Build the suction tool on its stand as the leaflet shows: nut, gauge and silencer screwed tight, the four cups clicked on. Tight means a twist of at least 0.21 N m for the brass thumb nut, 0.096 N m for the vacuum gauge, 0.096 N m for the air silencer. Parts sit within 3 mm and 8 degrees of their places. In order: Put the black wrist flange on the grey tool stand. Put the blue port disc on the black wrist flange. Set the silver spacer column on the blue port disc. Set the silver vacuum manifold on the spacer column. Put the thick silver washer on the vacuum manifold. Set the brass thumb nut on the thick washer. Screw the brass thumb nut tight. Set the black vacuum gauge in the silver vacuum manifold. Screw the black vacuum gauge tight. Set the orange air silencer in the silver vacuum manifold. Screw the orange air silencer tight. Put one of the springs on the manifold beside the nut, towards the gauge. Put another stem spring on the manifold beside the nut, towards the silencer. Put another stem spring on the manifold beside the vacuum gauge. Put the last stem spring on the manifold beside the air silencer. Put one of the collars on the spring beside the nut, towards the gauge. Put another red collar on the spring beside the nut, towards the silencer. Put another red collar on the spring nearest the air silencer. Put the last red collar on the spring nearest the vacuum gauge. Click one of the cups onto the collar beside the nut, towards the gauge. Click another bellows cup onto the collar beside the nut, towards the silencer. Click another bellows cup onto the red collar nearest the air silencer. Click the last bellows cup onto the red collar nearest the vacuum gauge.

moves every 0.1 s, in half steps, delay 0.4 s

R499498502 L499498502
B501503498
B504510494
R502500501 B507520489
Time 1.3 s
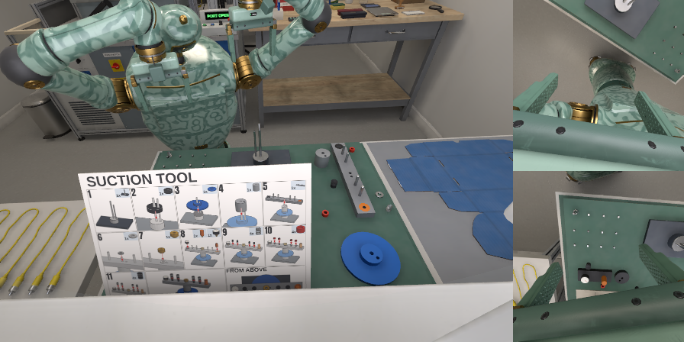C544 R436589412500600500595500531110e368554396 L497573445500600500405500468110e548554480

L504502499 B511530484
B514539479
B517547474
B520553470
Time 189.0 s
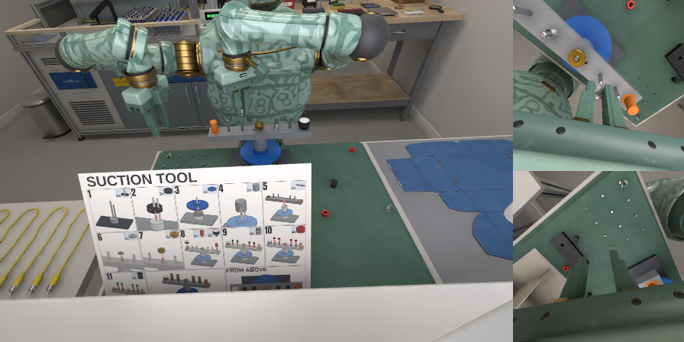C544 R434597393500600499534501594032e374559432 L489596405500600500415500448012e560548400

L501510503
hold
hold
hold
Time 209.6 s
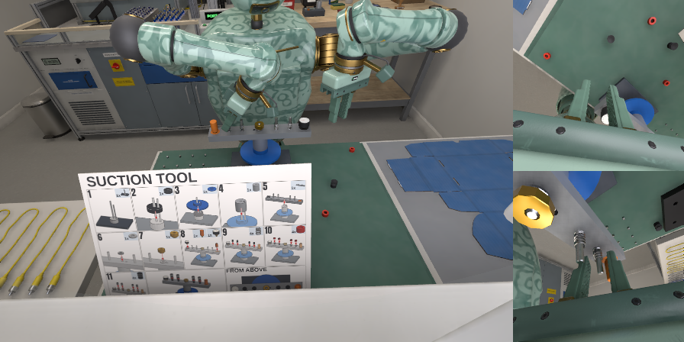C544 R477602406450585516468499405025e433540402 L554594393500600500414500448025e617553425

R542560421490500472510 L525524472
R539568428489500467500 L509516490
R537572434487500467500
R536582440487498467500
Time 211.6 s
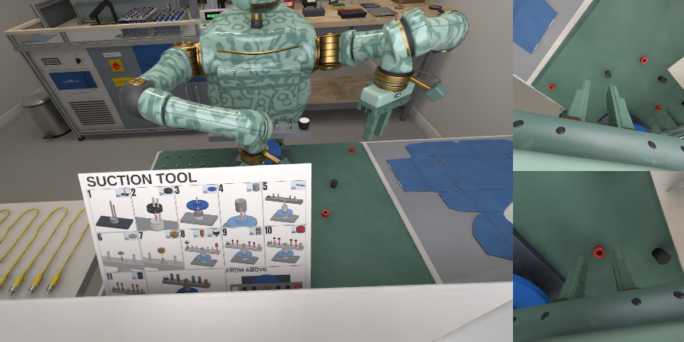C544 R497639370500600500468500405034e428575392 L569597376500600500415500448025e619555426

hold
R499498502500500500466
hold
hold
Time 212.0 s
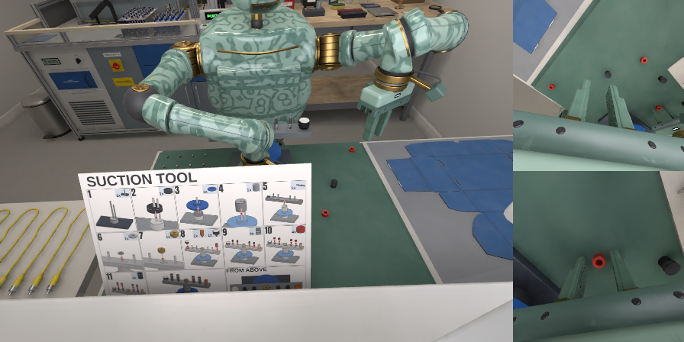C544 R497643370499600500468499405034e429578392 L569597376500600500415500448025e619555426

hold
hold
hold
R499482502
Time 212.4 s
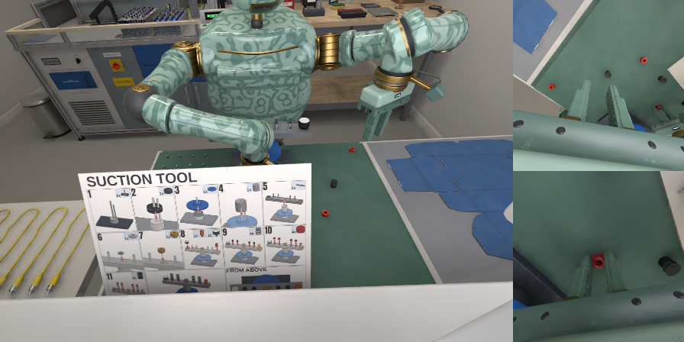C544 R497643370499600500468499405017e429577392 L569597376500600500415500448025e619555426

R501460503
R505430512
R510408522
R515398534
R519400546
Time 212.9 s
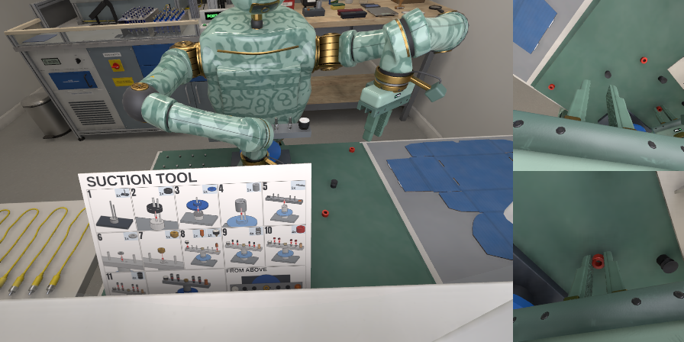C544 R497639370499600499468499405017e429575392 L569598376500600500415500448025e619555426

R524404558
R528410565
R530418572501500498500
R532424579
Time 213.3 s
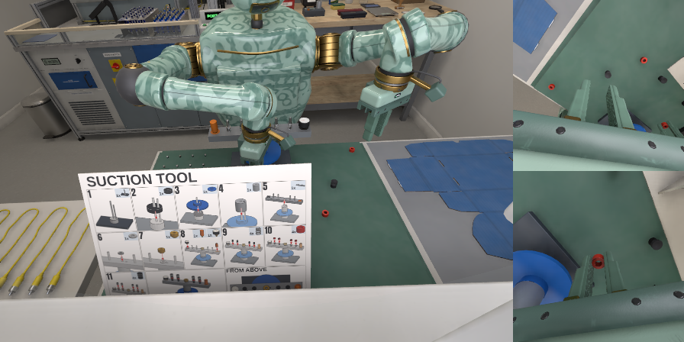C544 R500619377499600499468499405017e429562394 L569597376500600500415500448025e619555426

R534436584
R535450582e539476508
R526474563
R517496541
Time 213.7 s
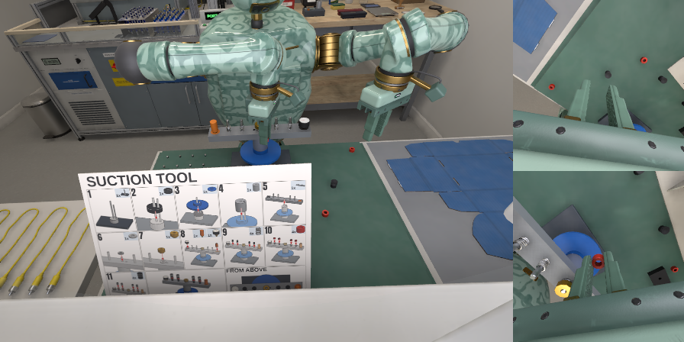C544 R506601392500600499468499405017e434552397 L569598376500600500415500448025e619555426

R508504521
hold
hold
hold
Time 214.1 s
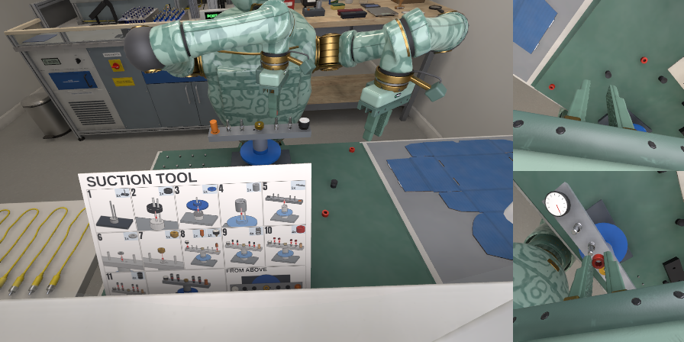C544 R512595406499600499468499405017e440548398 L569597376500600500415500448025e619555426

R502508501
R504518501501500503500
R504518501
R502512501500500500500
R500510500
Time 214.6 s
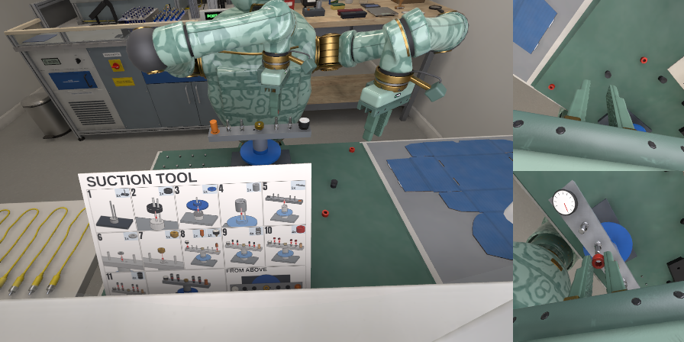C544 R512595407500600500468500405017e441549398 L569597376500600500415500448025e619555426

R498510499
hold
R499502502
hold
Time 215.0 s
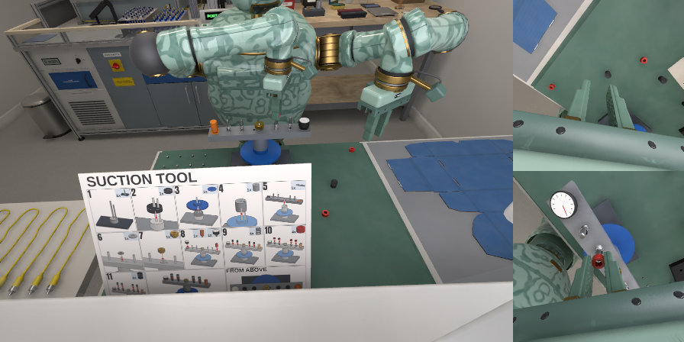C544 R513599407499600500468500405017e442551397 L569597376500600500415500448025e619555426

hold
R499508502
R499516502
R500518500
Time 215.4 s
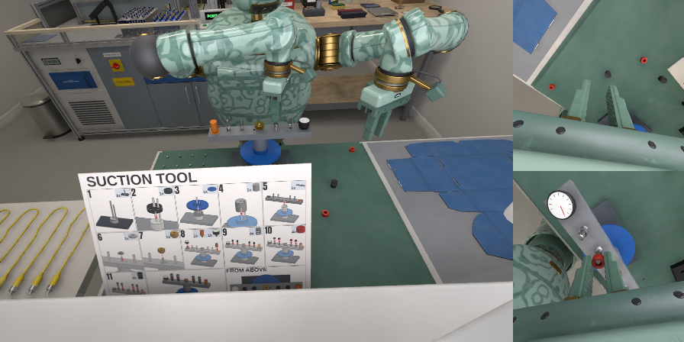C544 R513600407499600500468500405017e441552397 L569597376500600500415500448025e619555426

R500514500
hold
hold
hold
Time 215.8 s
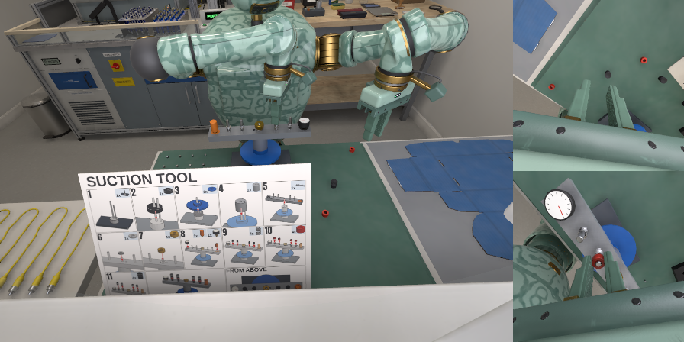C544 R513603406499600500468500405017e442553396 L569598376500600500415500448025e619555426

R499502502500500500513
hold
hold
hold
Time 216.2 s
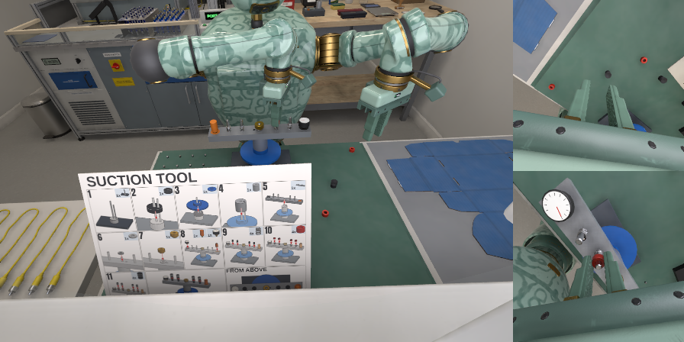C544 R513604407499600500468500405017e441554396 L569597376500600500415500448025e619555426

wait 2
R500484500 L493494496500498500500
R496468499500502500500 L483490486
R473456487500512500500 L463504472500494500500
R446454472500524500500 L446526458500488500509
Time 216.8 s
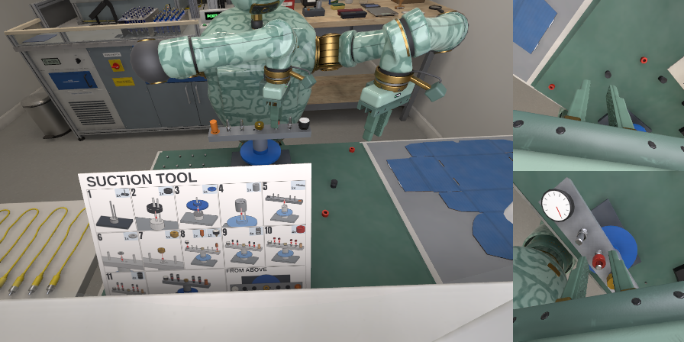C544 R513604407499600500468500405030e441554396 L569597376500600500415500448025e619555426

R423466459500538500500 L438546451500484500500
R412480453500552500500 L440558452500480500512
R408492452500562500500 L447568456497478501500
R406498452499570502500 L452574460497478501500
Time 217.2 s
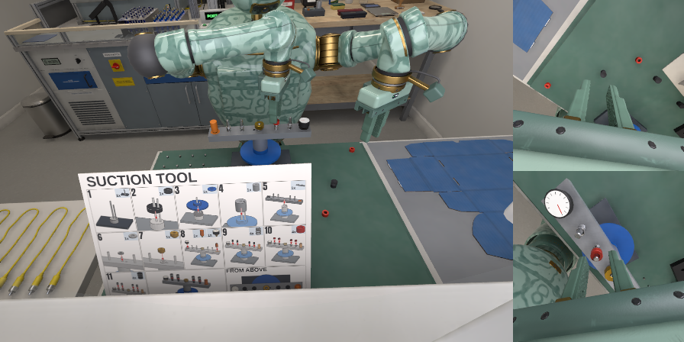C544 R509597405499600500462500407030e435549398 L564598371500600500416500445025e613555419

R406504452499574502500 L456580465499478502500
R406508452497576501500 L463586470499480502500
R408516452499576502500 L474586477498484499500
R409524455499574502500 L481580486498486499500
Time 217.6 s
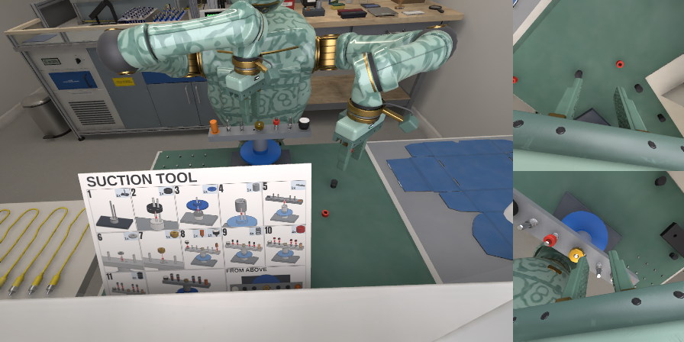C544 R490593394500600501429501429030e417550401 L552611361500600500425500433046e603562409

R411536455499572502500 L490562493
R417546457497566501500 L497540497497496501500
R431562466497554501500 L500518500
R449570476499542502500 L501506503
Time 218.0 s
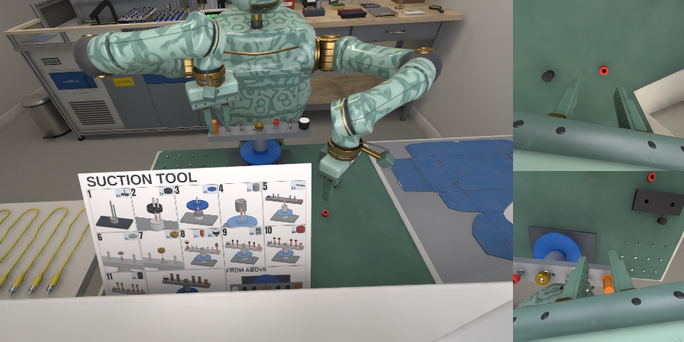C544 R470596383500600501402500478030e401555406 L545629355500600501435501424046e597572403

R471560487499526502500
R489542494499512502500
R498520499
hold
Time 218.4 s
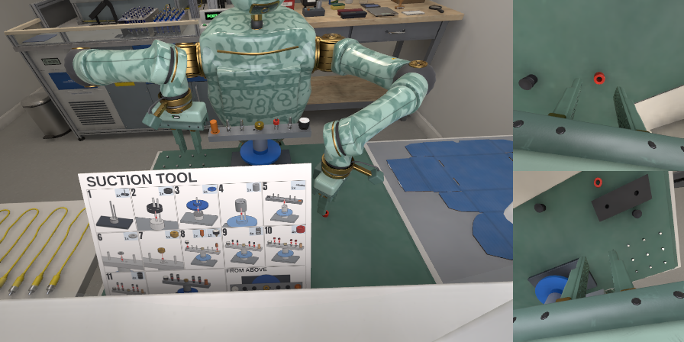C544 R454607375501600500403500523030e391564410 L544637354500600500438500422046e597575403

L500498500
hold
L500500500500500500493
L500508500
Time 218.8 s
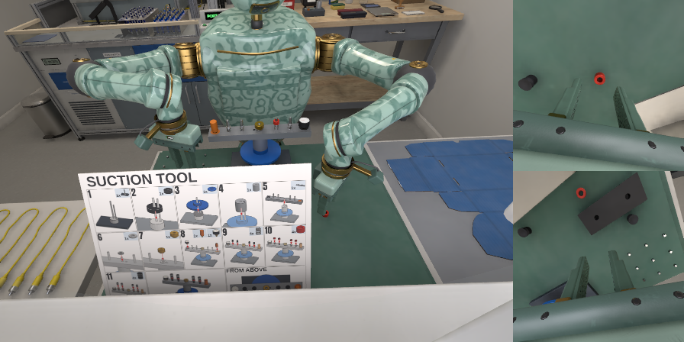C544 R451615373500600501405499532030e390567410 L544637354500600500438500422046e597575403

L503518499500500500495
L503528499
L501532498
L500528500
L500516500
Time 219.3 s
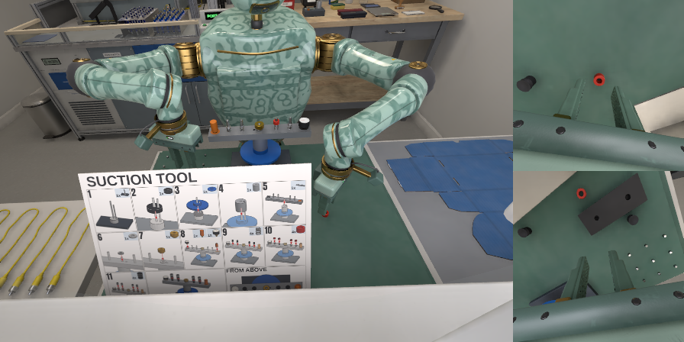C544 R451615373500600500405499532030e390567410 L544639354500600500438500422034e597576403

L499506502
L499502502
hold
L500498500500500500466
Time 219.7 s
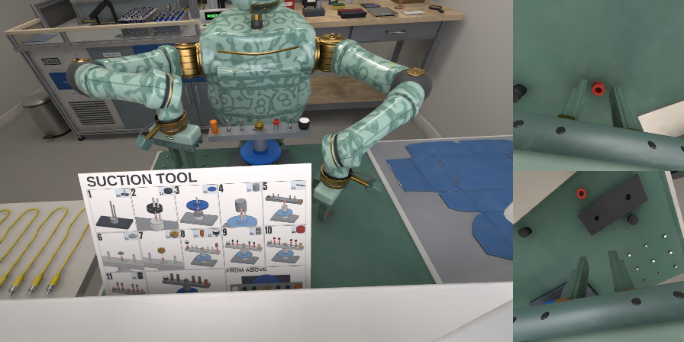C544 R451615373500600501405499532030e390567410 L544645354500600500438500422034e596580402

hold
hold
hold
hold
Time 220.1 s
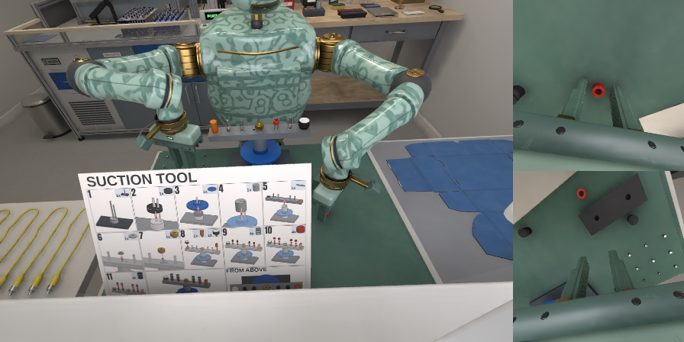C544 R451615373500600501405499532030e390567410 L544645354500600500438500422019e596580402

hold
L499484502
L498466506
L489440513
L479420521
L466414533
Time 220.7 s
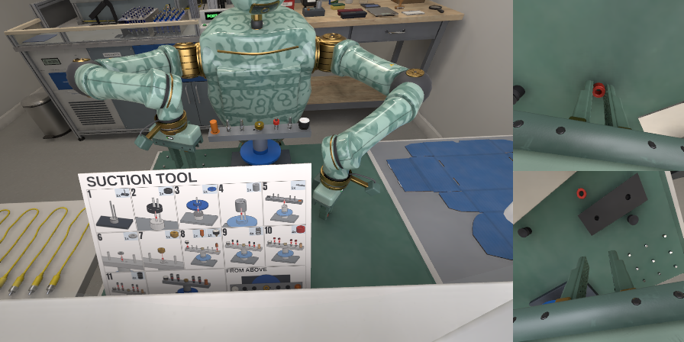C544 R451615373500600501405499532030e390567410 L544644354500600500438500422017e596579402

L455418544
L446424550
L441430555e473468494
Re498510499 L437438560
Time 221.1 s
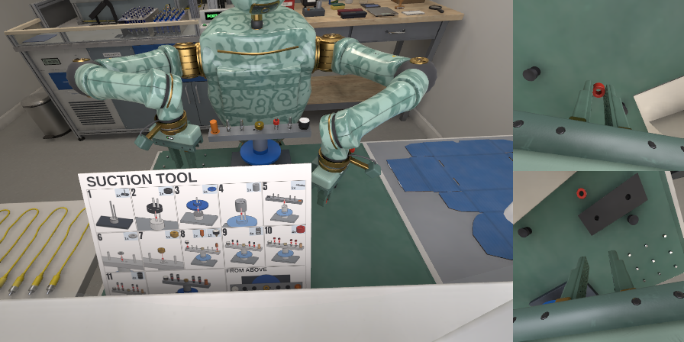C544 R451615373500600501405499532030e390567410 L540629358500600499438499422017e596571403

L434444563
L434448563503500499500
L432450564
L431454566
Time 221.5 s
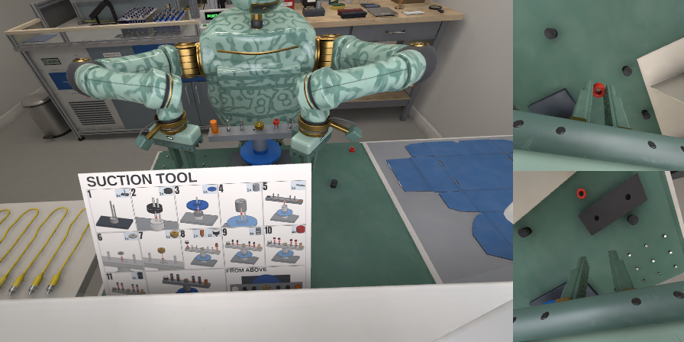C544 R451615373500600500405500532030e390568410 L527613369500600499438499422017e591563402

L431460566
L428464568
L426468569
L428474570
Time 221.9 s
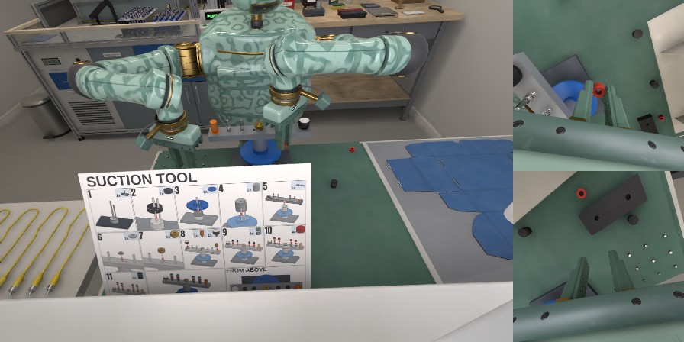C544 R451615373500600501405499532030e390568410 L513603383501600500438500422017e581556400

L434482563
L452496546
L470506528
L488506513
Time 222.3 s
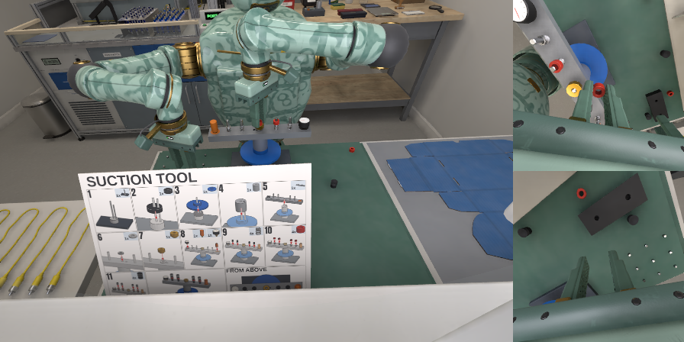C544 R451615373500600501405499532030e390568410 L497596397501600500438500422017e567552399

L497502503
L499500502
hold
L499500502
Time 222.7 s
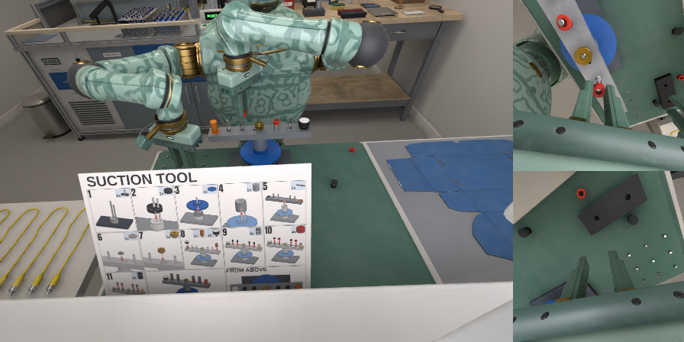C544 R451615373500600501405499532030e390568410 L490596404500600500438500422017e560552399

L495508503
L490514505
L492514504
L497512501e498520493
L501512503e500518494
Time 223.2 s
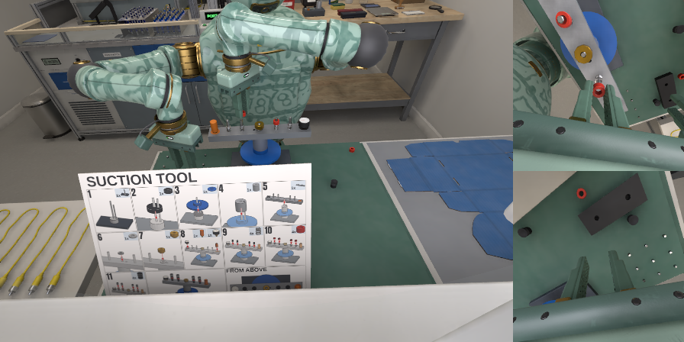C544 R451615373500600500405499532030e390568410 L489597404500600500438500422017e559552399

L501512503e499508497
hold
hold
hold
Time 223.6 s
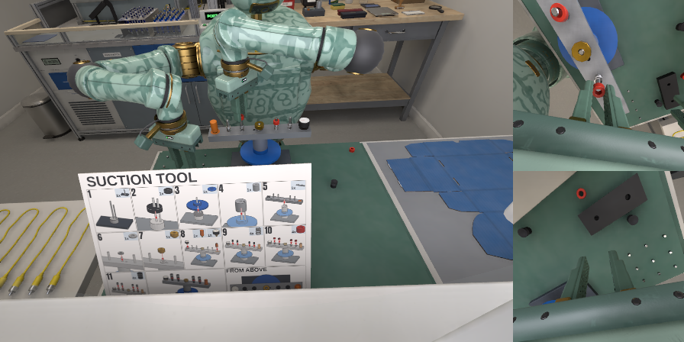C544 R451615373500600500405499532030e390568410 L488600405500600500438500422017e558555398

L500508500
L500516500
L499518502
L499514502
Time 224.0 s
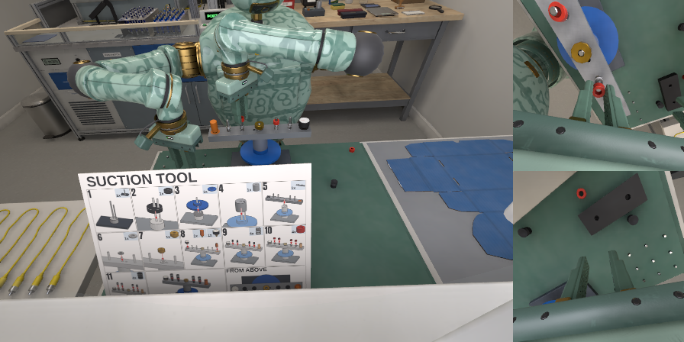C544 R451615373500600500405499532030e390568410 L488601405500600500438500422017e558556397

hold
hold
hold
L500500500500500500513
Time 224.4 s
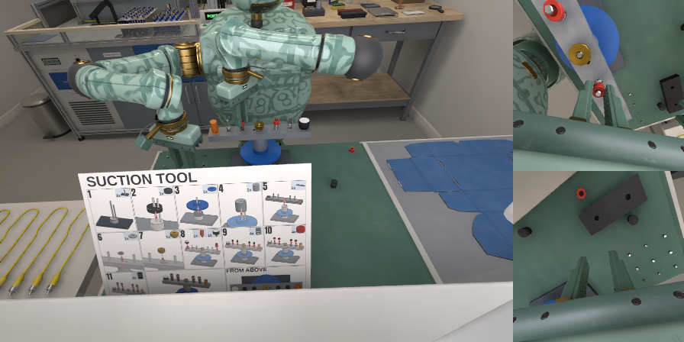C544 R451615373500600501405499532030e390568410 L488604405500600500438500422017e558558397

hold
hold
hold
hold
hold
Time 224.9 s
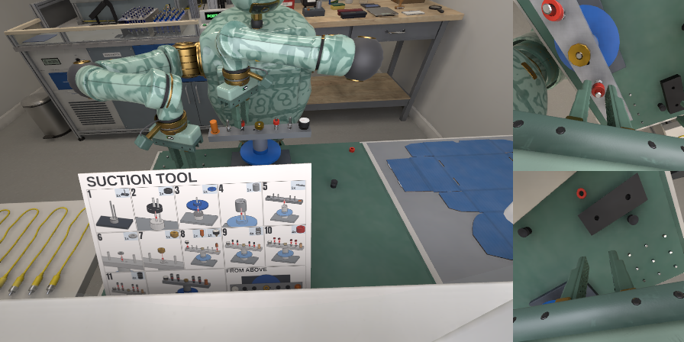C544 R451615373500600501405499532030e390568410 L488605404500600500438500422030e558558397

R498494493498502499500 L501482503
R496492480498504499503 L506464500
R490506457500506500500 L536460486
R486528437500510500506 L568466469
R486550431499514502500 L591482457
R485562434499516502500 L600496454
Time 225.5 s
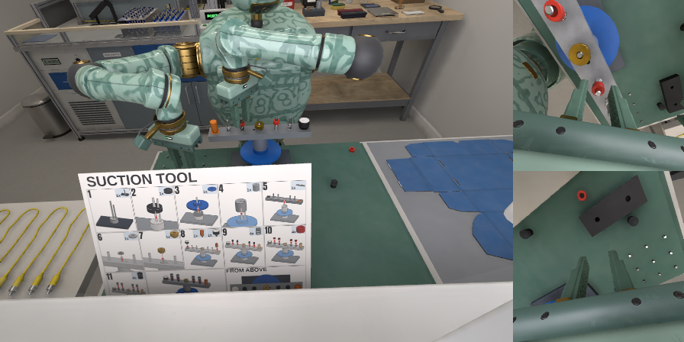C544 R451614371500600500406500533033e390568410 L488601404500600500438500422030e559555397

R486570450498516499500 L603506453
R490574465498512499500 L603512453e593518523
R493560481497508501500 L603516453e586520527
R498538493 L603522453e582514534
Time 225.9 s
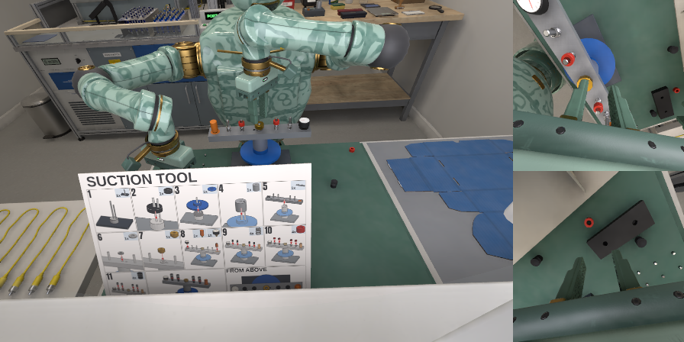C544 R448623357500600501409499542039e395572406 L506597396500600500438500422030e577553400

R500516500 L600526454498500499500e577518537
L600534456e568522536
R500500500 L593544456
L582550461
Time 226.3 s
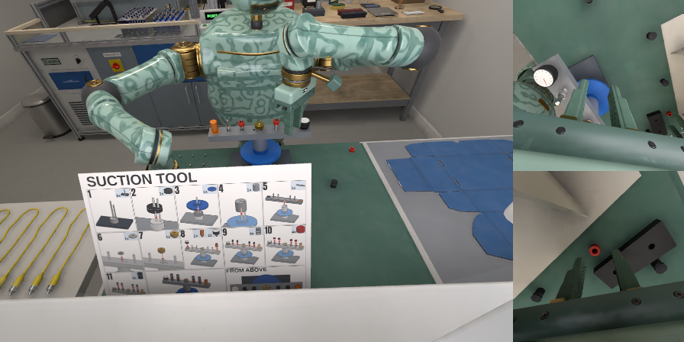C544 R446636352500600500412499548039e396579404 L528601386500600501438500422030e596557406

L554548475
L527538488
L509522497
hold
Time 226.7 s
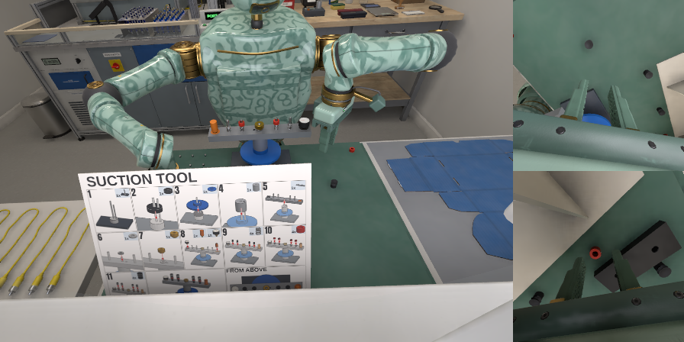C544 R446637352500600500412500548039e396580404 L548610377499600500438500422030e609562413

hold
hold
R503506499500500500491
R505514497501500498488
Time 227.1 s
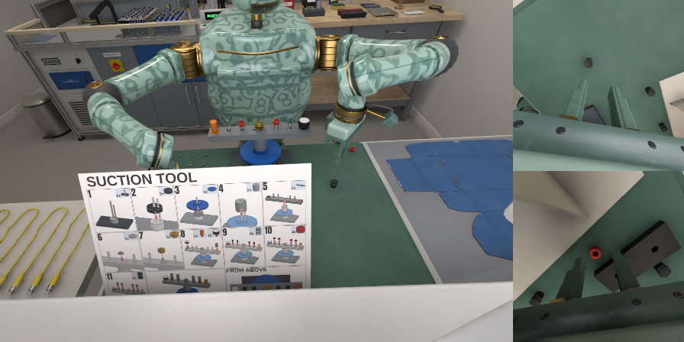C544 R446636352500600500412500548039e396580404 L552615375500600500438500422030e612565415

R505522497
R503528499
R500524500
R500514500
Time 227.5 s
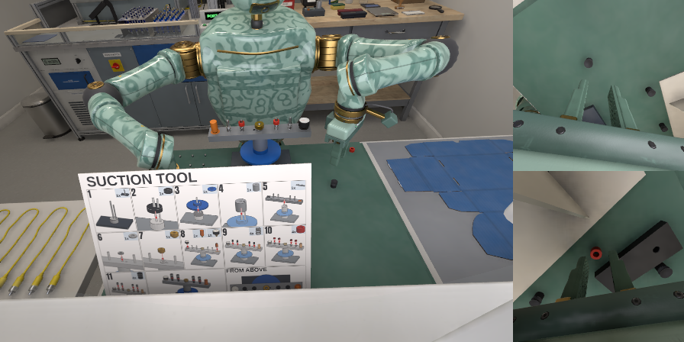C544 R447638352500600500412500548027e397581404 L552615375500600500438500422030e612565415

hold
hold
R499498502500500500473
hold
